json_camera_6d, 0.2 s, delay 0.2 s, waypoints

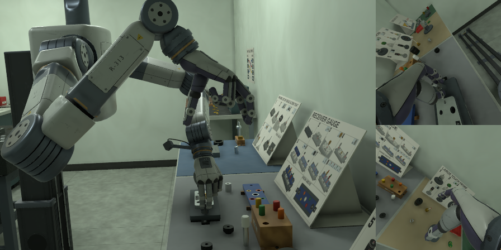R 58 -13 793, 5 99 16, 100 -5 -3, 96, tips 15 -12 123, 23 106 124, 6 106 125, -10 40 66, -21 39 59. L 49 234 1191, 6 99 15, -16 -14 98, 18, tips 15 -29 124, 24 -61 126, 6 -62 126, -10 -43 56, -22 -42 51. Base. Camera 475, -5 -99 -16
{"right": {"position": [0.058, -0.013, 0.793], "rotation": [0.018, -0.165, 0.986, 0.999, -0.045, -0.026], "gripper": 0.096, "thumb": [0.015, -0.012, 0.123], "index": [0.023, 0.106, 0.124], "middle": [0.006, 0.106, 0.125], "ring": [-0.010, 0.040, 0.066], "little": [-0.021, 0.039, 0.059]}, "left": {"position": [0.049, 0.234, 1.191], "rotation": [-0.986, 0.085, -0.145, -0.156, -0.142, 0.978], "gripper": 0.018, "thumb": [0.015, -0.029, 0.124], "index": [0.024, -0.061, 0.126], "middle": [0.006, -0.062, 0.126], "ring": [-0.010, -0.043, 0.056], "little": [-0.022, -0.042, 0.051]}, "base": [0.000, 0.000, 0.000]}

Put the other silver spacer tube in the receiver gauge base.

{"right": {"position": [0.058, -0.013, 0.793], "rotation": [0.018, -0.165, 0.986, 0.999, -0.046, -0.026], "gripper": 0.096, "thumb": [0.015, -0.012, 0.123], "index": [0.023, 0.106, 0.124], "middle": [0.005, 0.106, 0.125], "ring": [-0.010, 0.040, 0.066], "little": [-0.021, 0.039, 0.060]}, "left": {"position": [0.049, 0.234, 1.191], "rotation": [-0.987, 0.071, -0.146, -0.156, -0.152, 0.976], "gripper": 0.031, "thumb": [0.015, -0.023, 0.124], "index": [0.024, -0.070, 0.125], "middle": [0.006, -0.070, 0.125], "ring": [-0.010, -0.041, 0.064], "little": [-0.022, -0.039, 0.057]}, "base": [0.000, 0.001, 0.000]}
